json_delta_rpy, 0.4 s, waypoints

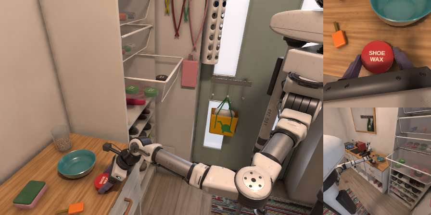R 884 -281 21, 57 -30 -76, -46 -89 1, 75. Camera 968 304 650, -43 -76 -48, -87 49 1

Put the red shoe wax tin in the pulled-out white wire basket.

{"arm": {"position": {"x": -4.5, "y": 0.2, "z": 16.0}, "rotation": {"roll": 0.0, "pitch": -0.2, "yaw": -0.2}, "grip": 0.59}}
